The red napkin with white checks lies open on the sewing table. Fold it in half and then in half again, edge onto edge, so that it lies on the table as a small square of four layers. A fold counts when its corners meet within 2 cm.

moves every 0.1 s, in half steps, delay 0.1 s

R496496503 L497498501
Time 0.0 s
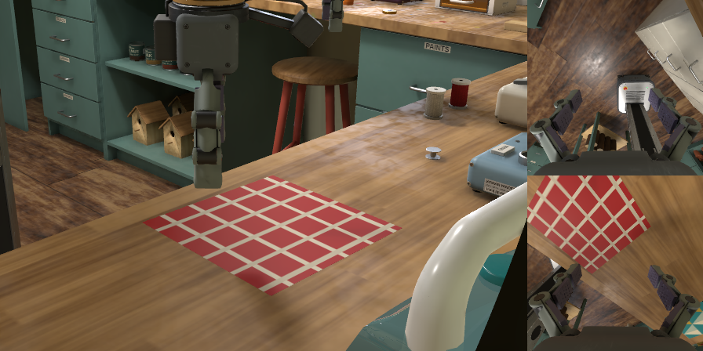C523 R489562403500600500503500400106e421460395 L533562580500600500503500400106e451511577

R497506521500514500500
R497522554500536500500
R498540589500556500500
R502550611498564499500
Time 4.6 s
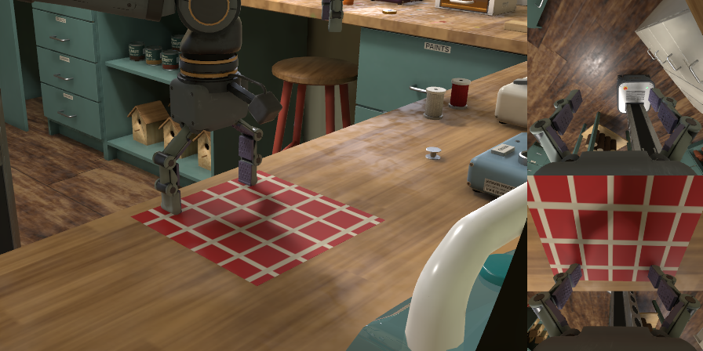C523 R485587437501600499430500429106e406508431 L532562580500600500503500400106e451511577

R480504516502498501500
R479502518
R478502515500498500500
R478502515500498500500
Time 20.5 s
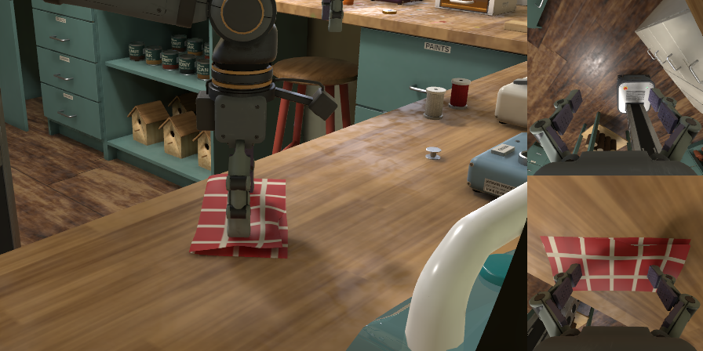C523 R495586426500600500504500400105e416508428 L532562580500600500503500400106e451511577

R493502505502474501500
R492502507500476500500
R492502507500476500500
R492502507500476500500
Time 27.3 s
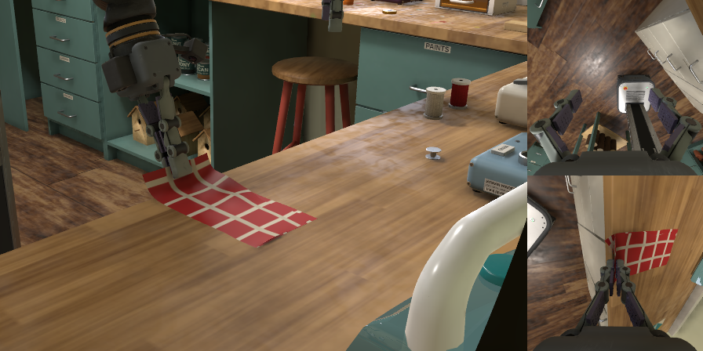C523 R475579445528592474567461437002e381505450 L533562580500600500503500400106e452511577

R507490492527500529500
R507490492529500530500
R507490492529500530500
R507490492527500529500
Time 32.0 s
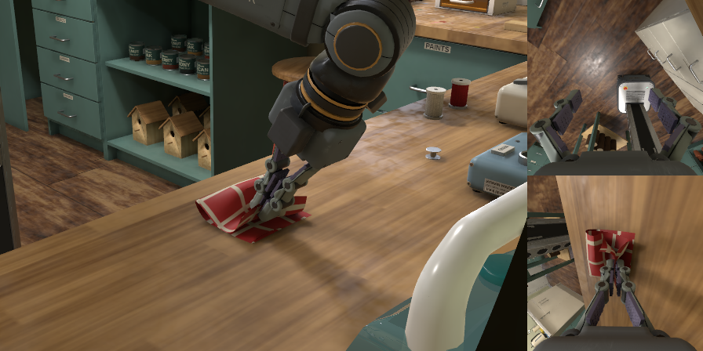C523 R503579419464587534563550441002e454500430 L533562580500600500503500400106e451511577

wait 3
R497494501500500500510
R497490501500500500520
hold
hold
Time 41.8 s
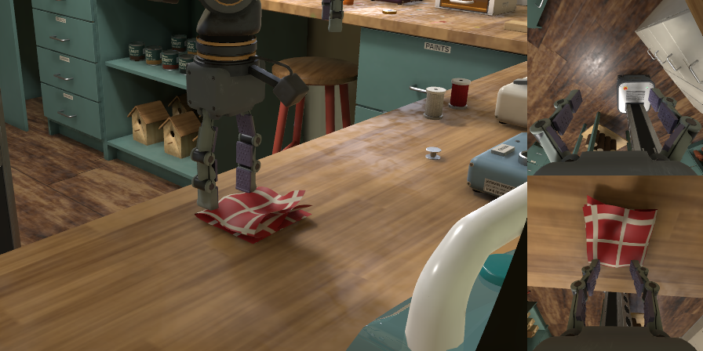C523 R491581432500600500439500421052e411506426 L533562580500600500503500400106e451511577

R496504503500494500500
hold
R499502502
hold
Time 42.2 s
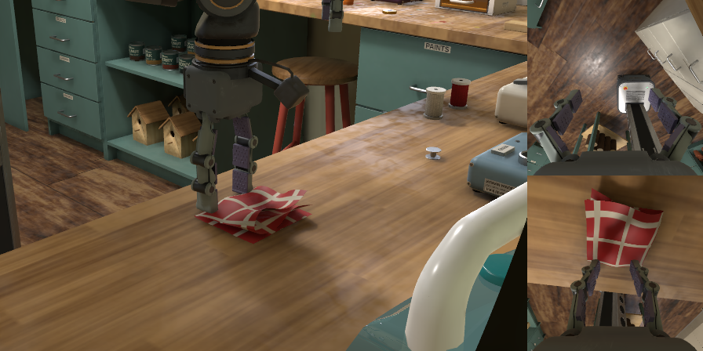C523 R491582432500600500442500418052e411506426 L532562580500600500503500400106e451511577

hold
R497500501
hold
hold
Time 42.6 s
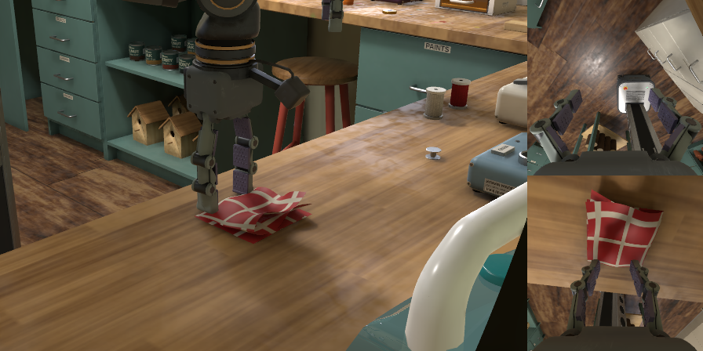C523 R491582432500600500442500418052e411506427 L532562580500600500503500400106e451511577

hold
hold
hold
hold
hold
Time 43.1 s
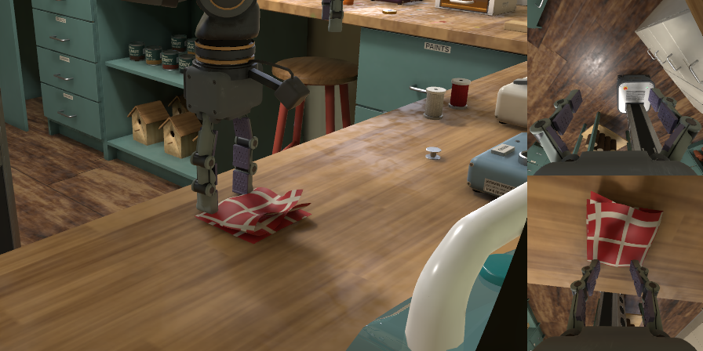C523 R491582432500600500442500418052e411506427 L532562580500600500503500400106e451511577

hold
hold
hold
hold
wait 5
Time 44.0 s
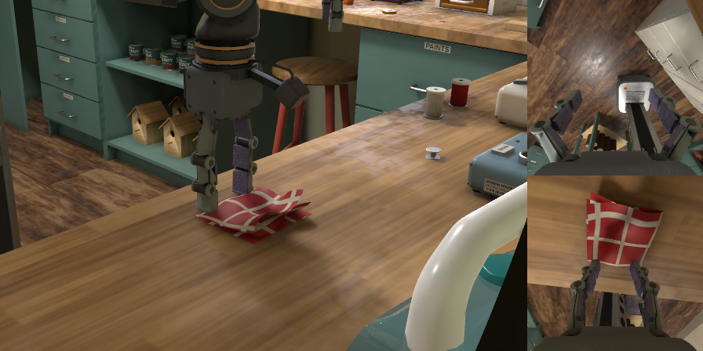C523 R491582432500600500442500418052e411506427 L532562580500600500503500400106e451511577

hold
hold
hold
hold
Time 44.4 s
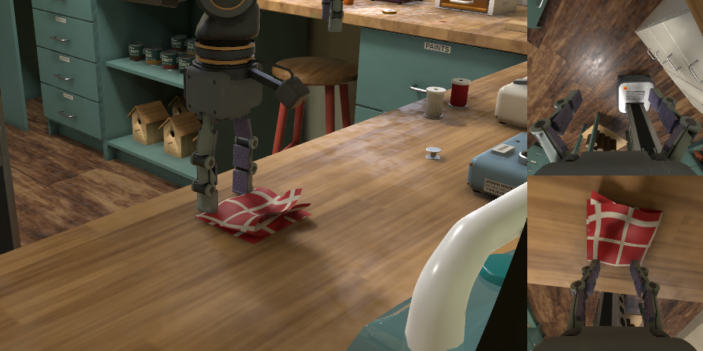C523 R491582432500600500442500418052e411506427 L532562580500600500503500400106e451511577

hold
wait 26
R499490502
R500476500501502498505
R508458493501506498500
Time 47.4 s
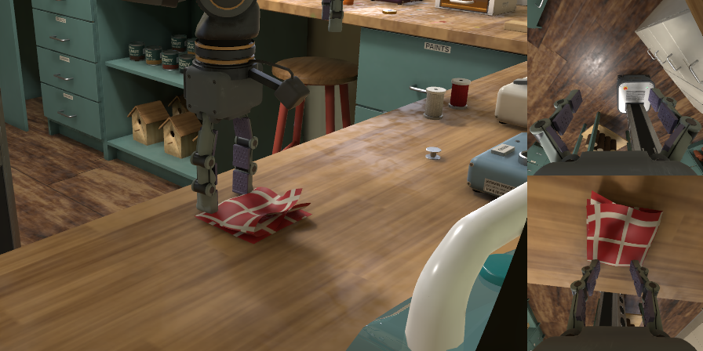C523 R491581432500600500442500418052e411506426 L533562580500600500503500400106e451511577

R516448484500510500509
R532452472500512500500
R543466460500514500503
R551484453500514500500
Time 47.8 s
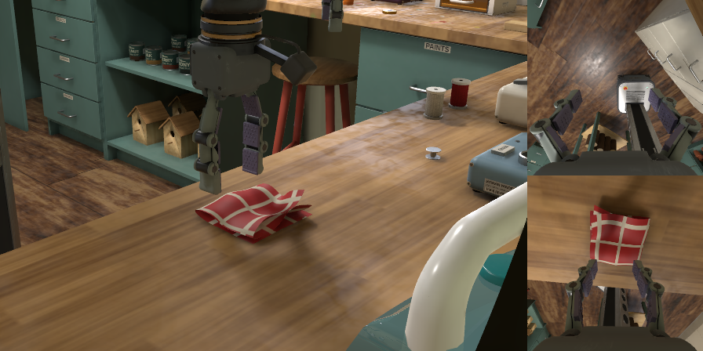C523 R495573429501600500438500422062e415502420 L532562580500600500503500400106e451511577

R554498452500514500500
R544512463
R529522473
R516528484
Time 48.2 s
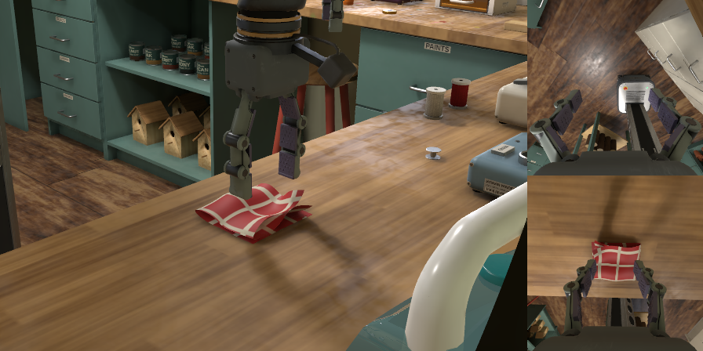C523 R504574421500600501432500427064e424503422 L533562580500600500503500400106e451511577

R511530488
R506530494
R505528496
R501522498
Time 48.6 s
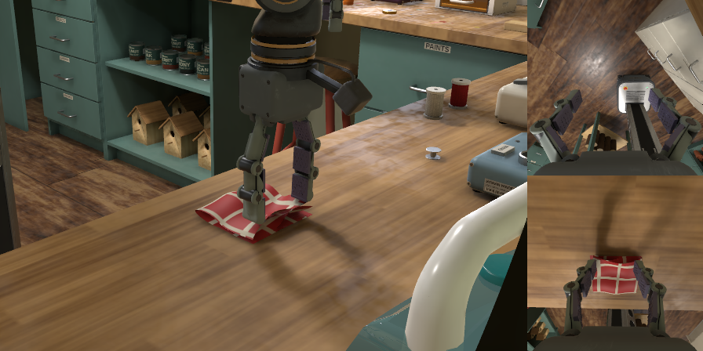C523 R506580418500600500432500427064e426506425 L532562580500600500503500400106e451511577

R500516500
R500508500
hold
hold
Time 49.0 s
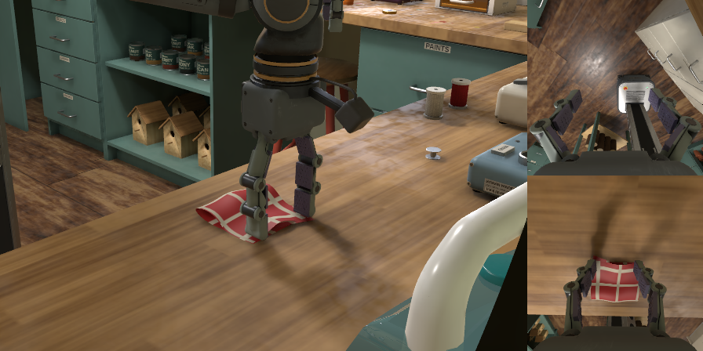C523 R506582418500600500432500427064e427506426 L532562580500600500503500400106e451511577

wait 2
R499492502
R499484502
R497472501
R497462501
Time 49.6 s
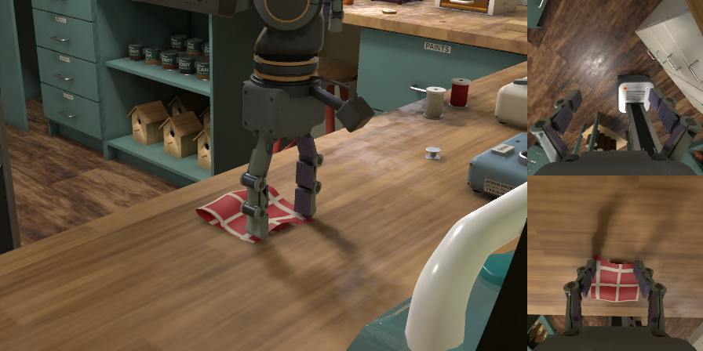C523 R506581418500600500432500427064e427506425 L533562580500600500503500400106e451511577

R497450501
R496448503
R497462501
hold
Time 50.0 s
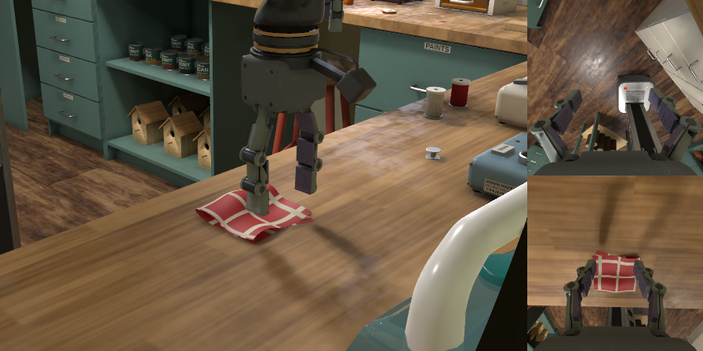C523 R506573418501600500432500427064e425503421 L532562580500600500503500400106e451511577

R499494502
hold
hold
hold
R495480504500500500510
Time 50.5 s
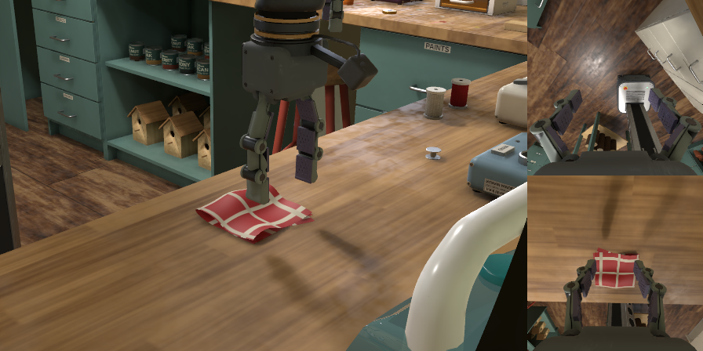C523 R506572418500600500432500427064e425503421 L533562580500600500503500400106e451511577

R492462507500500500526
R487442511
R480432516500500500535
R471428523
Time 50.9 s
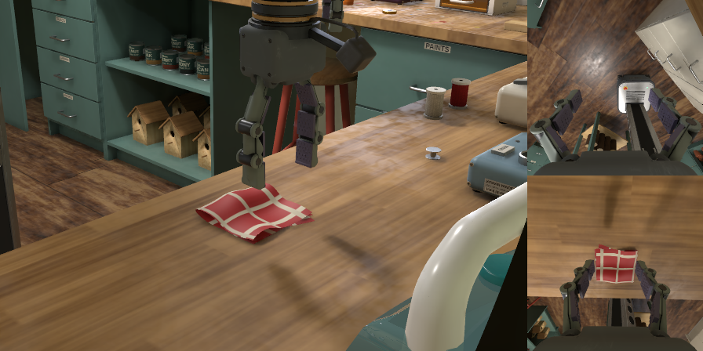C523 R505565419501600500432500427081e423498416 L533562580500600500503500400106e451511577

R466430529500500500519
R465442531
R467456530
R477474521
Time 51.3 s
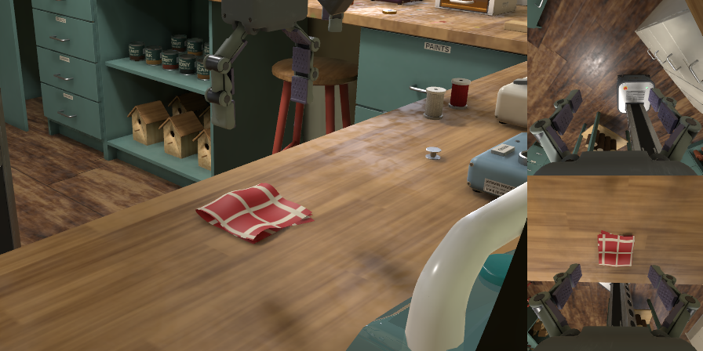C523 R499554424501600499432500427106e419488407 L532562580500600500503500400106e451511577

hold
hold
hold
hold
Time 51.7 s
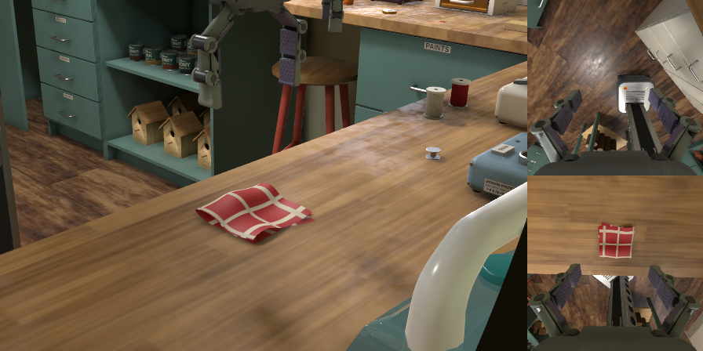C523 R498552426501600500432500427106e419486406 L533562580500600500503500400106e451511577

R497496501
hold
hold
hold
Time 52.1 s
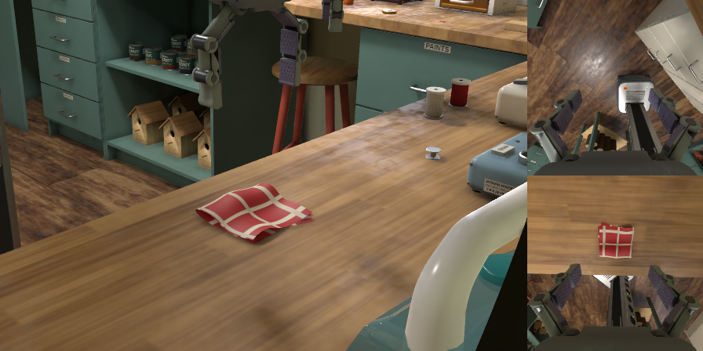C523 R498552426501600500432500427106e419486406 L533562580500600500503500400106e451511577

hold
hold
hold
hold
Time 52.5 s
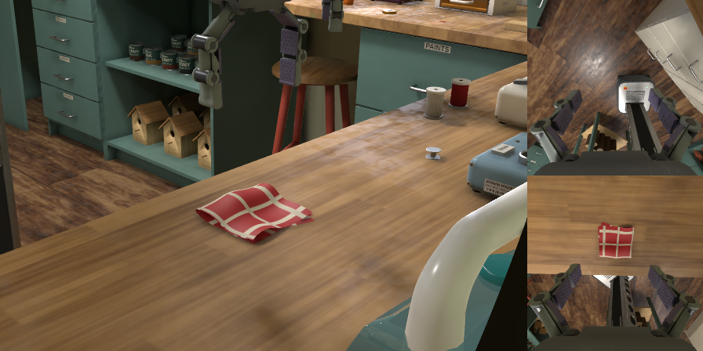C523 R498552426501600500432500427106e419486406 L533562580500600500503500400106e451511577

hold
hold
hold
hold
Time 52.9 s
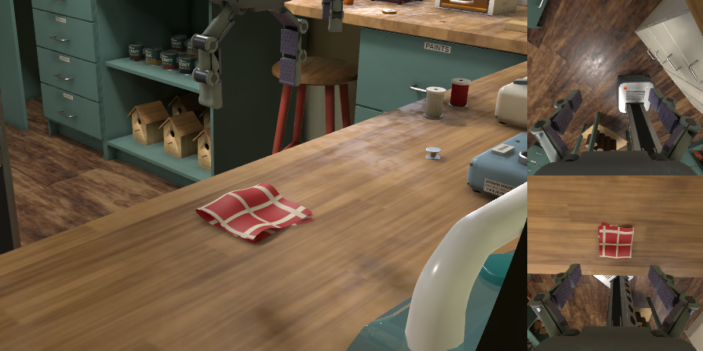C523 R498552426501600500432500427106e419486406 L533562580500600500503500400106e451511577

done
